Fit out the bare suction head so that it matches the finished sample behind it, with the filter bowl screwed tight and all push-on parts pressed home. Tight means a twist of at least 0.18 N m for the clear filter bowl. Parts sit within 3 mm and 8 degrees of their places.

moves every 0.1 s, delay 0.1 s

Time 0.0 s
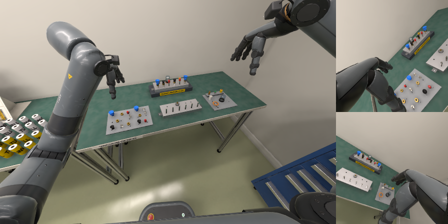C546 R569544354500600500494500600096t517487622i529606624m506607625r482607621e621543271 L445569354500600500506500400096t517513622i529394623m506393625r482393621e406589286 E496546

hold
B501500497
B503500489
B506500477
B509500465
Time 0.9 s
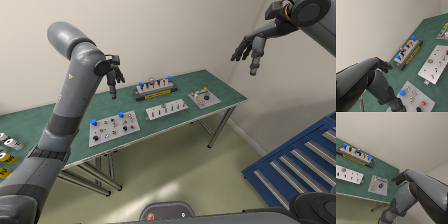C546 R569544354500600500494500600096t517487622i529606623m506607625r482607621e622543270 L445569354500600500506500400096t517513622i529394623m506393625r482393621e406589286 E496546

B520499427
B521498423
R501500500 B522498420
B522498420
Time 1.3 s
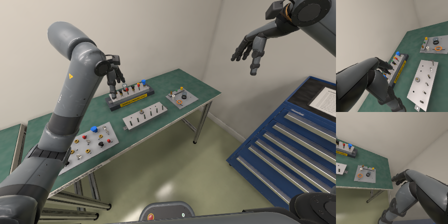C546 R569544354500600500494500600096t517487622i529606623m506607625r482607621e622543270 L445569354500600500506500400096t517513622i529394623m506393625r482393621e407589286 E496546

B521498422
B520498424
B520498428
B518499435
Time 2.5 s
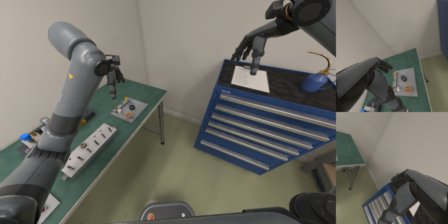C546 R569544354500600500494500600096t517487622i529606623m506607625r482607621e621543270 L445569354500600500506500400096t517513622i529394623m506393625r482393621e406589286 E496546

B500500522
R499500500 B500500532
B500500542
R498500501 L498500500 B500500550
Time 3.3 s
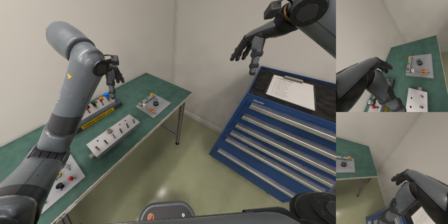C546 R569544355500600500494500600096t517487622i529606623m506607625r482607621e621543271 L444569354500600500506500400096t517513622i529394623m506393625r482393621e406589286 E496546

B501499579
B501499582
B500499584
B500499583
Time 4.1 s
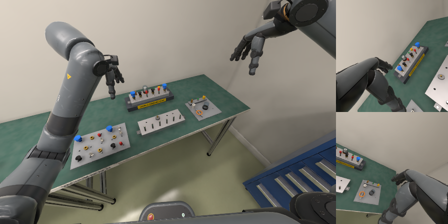C546 R568544355500600500494500600096t517487622i529606623m506607625r482607621e621543271 L444569354500600500506500400096t517513622i529394623m506393625r482393621e406589286 E496546

B500499564
L501499499 B500499557
B501499549
R501499499 B501499540
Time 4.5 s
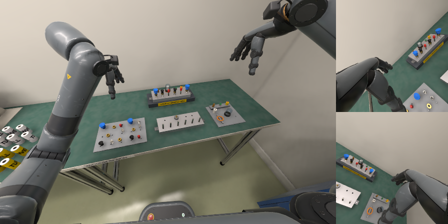C546 R568544355500600500494500600096t517487622i529606623m506607625r482607621e621543272 L444569354500600500506500400096t517513622i529394623m506393625r482393621e406589286 E496546

R502500500 B501499532
L502500501 B501499522
R501500499 B501499512
R502500499
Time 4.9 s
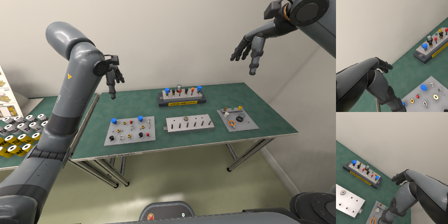C546 R569544354500600500494500600096t517487622i529606623m506607625r482607621e622543271 L445569354500600500506500400096t517513622i529394623m506393625r482393621e406589286 E496546

hold
hold
hold
L500500500
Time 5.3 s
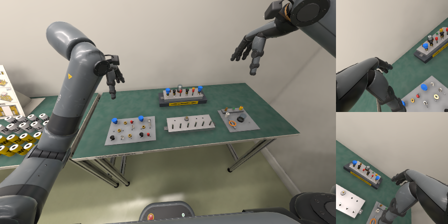C546 R569544354500600500494500600096t517487622i529606623m506607625r482607621e621543271 L445569354500600500506500400096t517513622i529394623m506393625r482393621e406589286 E496546

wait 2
B500500500 E494499
E479497
E462495
E458495
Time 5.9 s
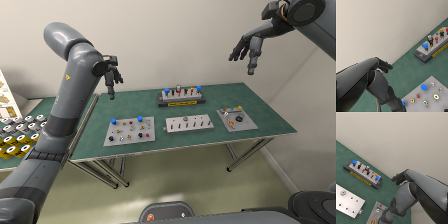C546 R563544357500600500489500599096t517487622i529606623m506607625r482607621e619543276 L439569351500600500511500401096t517513622i529394623m506393625r482393621e404589282 E494546

E469496
hold
hold
hold
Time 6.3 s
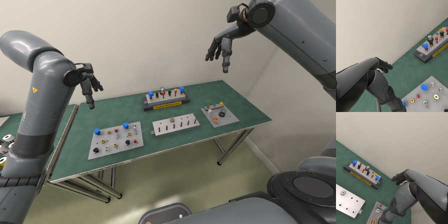C545 R547544364500600500477500597096t517487622i529606623m506607625r482607621e613544291 L424570342500600500524500403096t517513622i529394623m506393625r482393621e398590269 E487545

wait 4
Lm500510501r500504501
Lm500534493r502523500
Li500501500m500555472r505557482
Lm500551457r505561457
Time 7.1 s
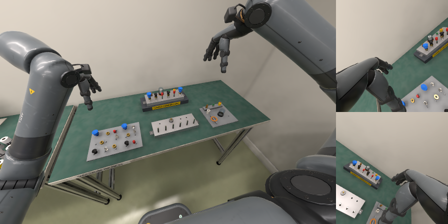C545 R546544364500600500476500597096t517487622i529606623m506607625r482607621e613544291 L424570342500600500524500403092t517513622i529394623m506415623r483407622e398590268 E486545

Lm500530461r503542450
Lm500510478
hold
Lm500500494r500501494
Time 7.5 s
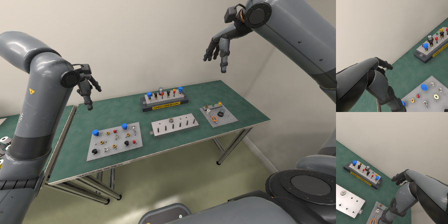C545 R546544364500600500476500597096t517487622i529606623m506607625r482607621e613544291 L424570342500600500524500403071t517513622i529395624m506456580r487460572e398590268 E486545

R503503501500499500500t500503501i500497501m500496500r500496500 L502503500500501500500t500496501i499509501m500500496r500499495
R512513504500494500500t500509502i499491501m500491500r501491500 L510514501500505500500t500491502i499514502e491500489
R520525508500489500500t500511501i499489501m500488500r501488500 L519527501501510500500t500489501i499516501e483499480
R524534510501485501500t500511501i499488500m500488500r501489500 L525537501501514500500t500488500i499513500e486506476
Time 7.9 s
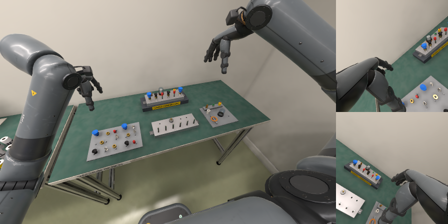C545 R550548366500600500471500596091t517493623i528600625m506601625r483601621e616546287 L427574343500600500519500402060t517507623i528405625m506456575r487460567e395590264 E486545

R524538510501483501500t500511500i499489500m500488500r501488500 L527543501501517499500t500488500i499511500e496515478
R525539510500482501500t500512500i499488500m500488500r501488500 L527547501501518499500t500487500i499512500
R526539510500481501500t500511500i499488500m500488500r501488500 L526549501501518499500t500486500i499512500
R525539509501481500500t500511500i499489500m500488500r501488500 L525548501501518499500t500488500i499512500
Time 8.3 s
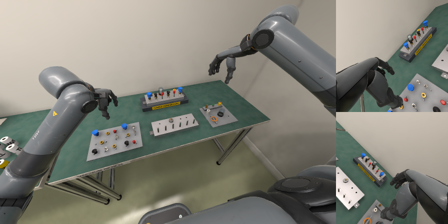C545 R560564370498600501447498585063t517507624i527585625m506586625r484586621e618558281 L438593343500600501494501400038t517492623i527421625m506456575r487459566e394597255 E486545

R525540508501482500500t500510500i499488500m500488500r501488500 L525547500501518499500t500490500i500505500
R525538509500482500500t500510500i500495500m500490500r501493500 L524545500502517499500t500492500i500505500
R525538509500482500500t500509500i499495500m500495500r500495500 L521542500502515499500t500501500i500502500
R525539510501481500500t500500499m500499500r500497500 L516537500501511499500t500497499i499510498m500500498r500500499
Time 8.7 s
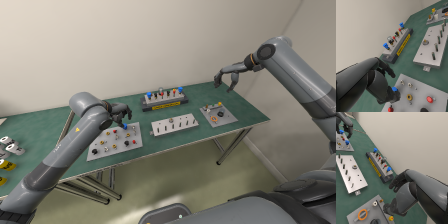C545 R571581374497600501426497567039t517518624i526574625m506573625r485574621e617568281 L449612343502600503469503405021t517480624i526429625m506456575r487459566e396603249 E486545

R524537510501483500500t500506499i499492499m500497499 L511528501500506499500t500499500i500501500m500500499r500500501
R521532509500487500500t500502500i500498500m500499500 L505514500t500496500
R517525507500491500500t500507499i500497499m500498499 L501504500i500499500m500500501r500500501
R509513504t500499500i500502500m500500501 Lt500489498i499510497m500500498r500500498
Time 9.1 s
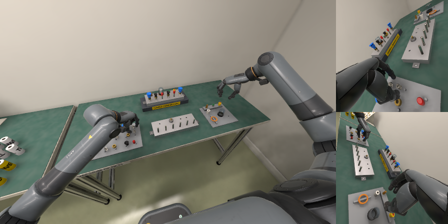C545 R580596378496600500413496549030t517523623i526569624m506570624r485571621e614573284 L452622344503600503461504408018t517479623i525432625m506456574r487460567e398605247 E486545

R502504500t500499500 Lt500498500i500499500m500500501r500500499
Rt500498501
Lr500500501
hold
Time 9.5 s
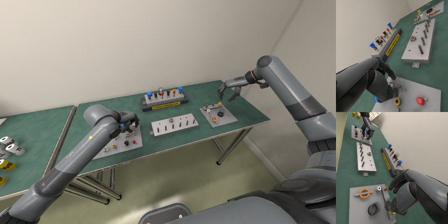C545 R582598378496600501412496547031t517523623i526570624m506570625r485571621e614573284 L453622344503600503462504408015t517475623i525432625m506456575r487460566e398605247 E486545

Li500500501
L500504499t500495500i500504500
L500509498i500505500
L500512498i500507499
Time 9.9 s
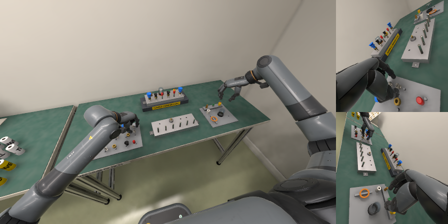C545 R582598378496600501412496547031t517523624i526570624m506570625r485571621e614573284 L452624343503600503462504408012t517473623i525434625m506456575r487459567e398605246 E486545

L500510499t500496500
L500506500i500505500
Lt500497500
Lt500497500i500504500
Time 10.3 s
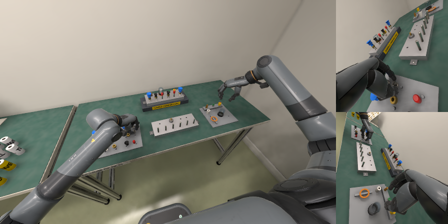C545 R582598378496600501412496547031t517523624i526570624m506570625r485571621e614573284 L453627343503600503462504408005t517469623i525440625m506456575r487459567e398606245 E486545

Lt500496500i500505500
L500496500t500496500
L500491500t500499500i500501500
L510484500500501500500t501495499i500505498m500500498r500500498
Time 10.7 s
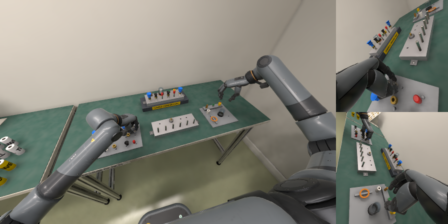C545 R582598378496600501412496547031t517523624i526570624m506570625r485571621e614573284 L453625343503600503462504408002t517468624i524442625m506456575r487459567e398605246 E486545

L525478499500503500500t501493498i499507497m500500497r500500497
L539474498500504500500
L547473496500504500500t501491497i499508497m500500497r500500497
L550474496500504500500t502492498m500500497r500500497
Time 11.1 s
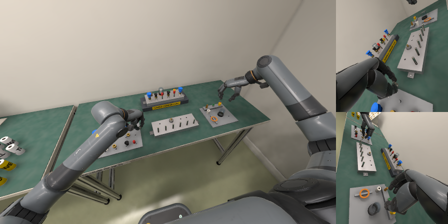C545 R582598378496600501412496547031t517523624i526570624m506570625r485571621e614573284 L467615342503600503457504410000t516466623i524443625m506456572r487459564e403604256 E486545

L548477496500504500500m500500497
L539487497500503500500i499507498m500500497r500500497
L527500498t503494499i500506498m500500497
L514506499t503495499m500500497r500499497
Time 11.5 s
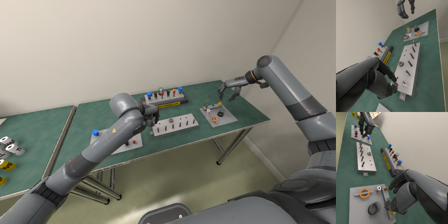C545 R582598378496600501412496547031t517523624i526570624m506570625r485571621e614573284 L484609341502600503454504411000t516466623i524443625m506456568r487459560e410603266 E486545

L505504499t502497499i500504498r500499499
Lt502496499i500504499m500500499r500499500
Lm500500501r500500502
Lm500500502
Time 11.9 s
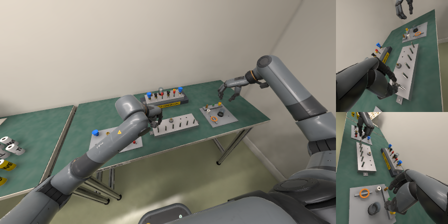C545 R582598378496600501412496547031t517523624i526570624m506570625r485571621e614573284 L485610341503600503454504411001t517467624i524443625m506456566r487458559e411604266 E486545

L501501500
L502503500499500501500
L502505500
L501505500499500501500
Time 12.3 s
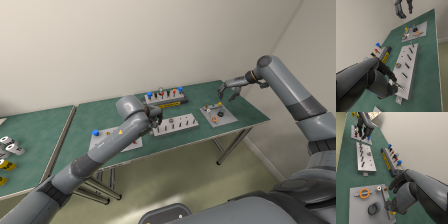C545 R582598378496600501412496547031t517523624i526570624m506570625r485571621e614573284 L486611341502600502454503411001t517467624i524443625m506456568r487459561e412604266 E486545

L500506500
L500505500
hold
hold
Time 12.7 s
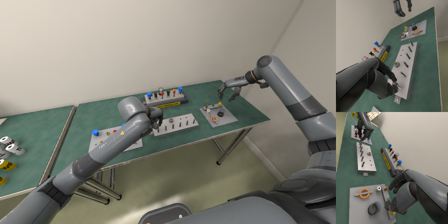C545 R582598378496600501412496547031t517523624i526570624m506570625r485571621e614573284 L486613341501600501454502411001t517467624i524443625m506456568r487459561e412604266 E486545

L500501500
hold
Ri500501501m500500499
Rt500495501i501507502m500495497r500497499
Rt500483501i502517502m500482483r501484490
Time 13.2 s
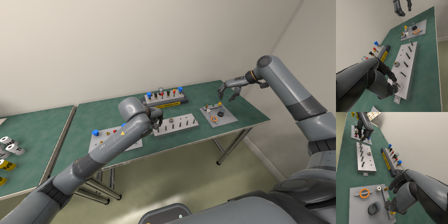C545 R582598378496600501412496547032t517523624i526571625m506570625r485571621e614573284 L486614341501600501454502411001t517467624i524443625m506456568r487459561e412604266 E486545

Rt500472500i503527500m500474464r502474474
Rt500470498i503527498m500481461r502473456
Rt500479497i502517498m500492468r500486459
Rt500489497i501509498m500498486r500495472
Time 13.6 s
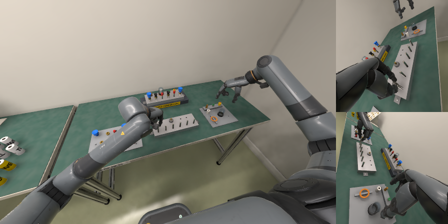C545 R582598378496600501412496547062t517494624i528600625m506545587r487542587e614573284 L486614341501600501454502411001t517467624i524443625m506456568r487459561e412604266 E486545

Rm500498493r500499491
Rm500499497r500499495
hold
hold
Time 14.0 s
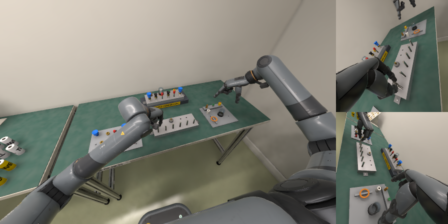C545 R582598378496600501412496547071t517487622i529605624m506543576r487540568e614573284 L486613341501600501454502411001t517467624i524443625m506456568r487459561e412604266 E486545

hold
hold
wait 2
R499503505t500509502i499493501 L499511499t501497499i500503499
R497507511t500515502i499488501 L499521499t500499500i500501500
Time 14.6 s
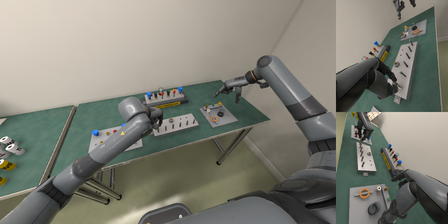C545 R582599379496600501412496547069t517488622i529604624m506544575r487540567e614573285 L486615341501600501454502411001t517467624i524443625m506456568r487459561e412605265 E486545

R495513515500502500500t500518502i499485501 L500522500t500501500i500499500
R493518517500503500500t500513500i499487500 L500516500t500502500i500499500
R494521517500503500500t500511500i499488500 L500508500t500502500i500498500
R495521517501503500500t500512500i499488500 L499499500500501500500t500503500i500497500
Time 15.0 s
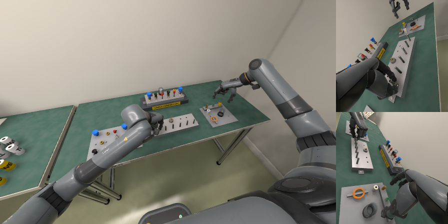C545 R579606386496600500413496550042t517507624i527586625m506544575r487540567e610576290 L486622341501600501454502411004t517469624i525441625m506456568r487459561e412607262 E486545

R495521516501503500500t500515500i499488500 L494482499500505500500t500505500i501493500m500500501r500500501
R495520515501503500500i499488500 L486468498500510500500t500509500i501490500m500500504r500501503
R496518513500503500500t500508500i499493500 L469473497500515500500t500506500m500500505r500501504
R496517510t500501500i500495500 L453486496500518499500m500500505r500501504
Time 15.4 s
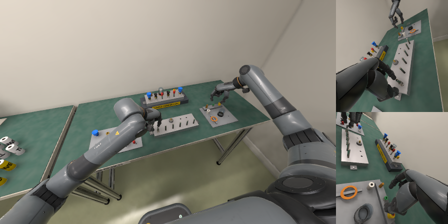C545 R577615392496600501416496554021t517521624i526572625m506544575r487540567e605579294 L479613340501600502442502419016t517476624i525432625m506456571r487459563e406603263 E486545

R496514507501501499500t500501500i500497500 L445497494500519499500r500500503
R498511504 L444505494500519499500r500500502
R500507501t500509498i499490498m500500498r500501498 L445509494500519499500m500500501
Rt500502500i500498500m500500499r500501500 L446510494500519499500r500500501
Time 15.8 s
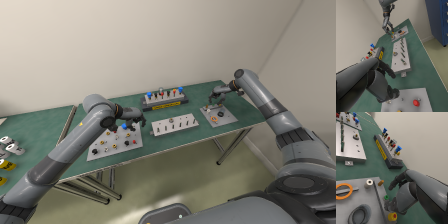C545 R577620395497600501416496554017t517523624i525568625m506544575r487540566e603581296 L456614338503600502422504438017t517477624i526430625m506456574r487460566e393598251 E486545

Ri500501500 L446511494499519500500
Rm500500501r500500501 L449513495499518500500
L459515496500513500500
L472516497500508500500
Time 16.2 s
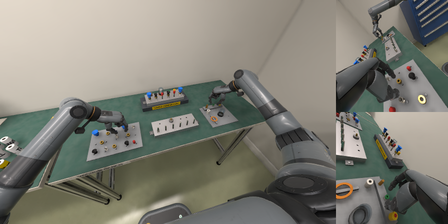C545 R577620395497600501416496554016t517524624i526569625m506544575r487541567e603581295 L436619336504600501409504459017t517477624i526430625m506456575r487460567e387594245 E486545

L486510498
hold
L500500500
hold
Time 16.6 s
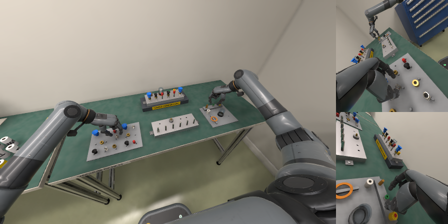C545 R577620395497600502416496554016t517524624i526569625m506544575r487541567e603581295 L432622335504600501408504462017t517477624i526430625m506456575r487460567e387594244 E486545

R500500500t500504500i500498500
R499504501t500507500i500496500
R499508502
R499509501t500505500i500496500
R500507501t500505500i500496500
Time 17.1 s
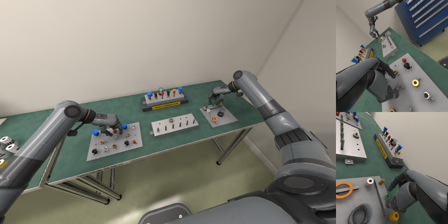C545 R576622395496600501416496555009t517530624i525566625m506544575r487541567e602582296 L432622335504600501408504462017t517477624i526430625m506456575r487460567e387593244 E486545

R500504500t500504500i500496500
Rt500505500i500496500
Rt500500499i500496500
Rt500499500i499495500
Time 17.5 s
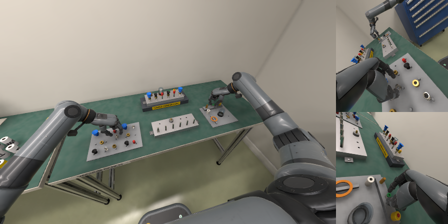C545 R576623395497600502416496554002t517534624i525561625m506544575r487541567e602582296 L432622335504600501408504462017t517477624i526430625m506456575r487460567e387593244 E486545

Ri499495500
R500499500i499495500
R500494500t501505499i500498499m500500499
R499489499t501509497i499495497m500500497r500500497
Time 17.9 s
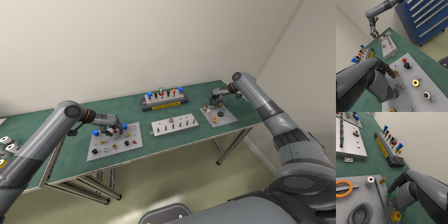C545 R576623395497600501416496555003t516531624i524557625m506544575r487541567e602582296 L432622335504600501408504462017t517477624i526430625m506456575r487460567e387594244 E486545

R491481495t501510497
R480476489t501510497i499493497m500500497r500500497
R468480482t501508498i499492498m500500497r500500497
R458489478t502506499i499493498m500500497r500500497
